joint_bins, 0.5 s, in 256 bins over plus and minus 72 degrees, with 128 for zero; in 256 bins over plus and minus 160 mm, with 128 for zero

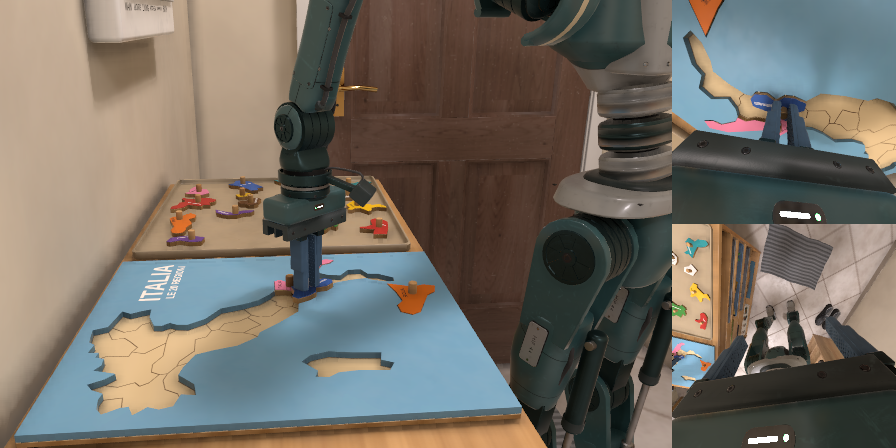R joints 96 34 -61 119 -69 115 -90, 332 -120 386, 0 0 -100, 0 -100 0, 110. L joints 23 114 -92 111 -84 22 5, 114 556 38, -1 0 -100, -21 98 1, 10. Torso joints 500. Base. Camera -531 973 375, 77 -55 -32, -59 -81 0

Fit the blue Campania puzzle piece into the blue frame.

128 128 128 128 128 128 128 255 127 127 128 127 127 127 129 1 128 128 128 128
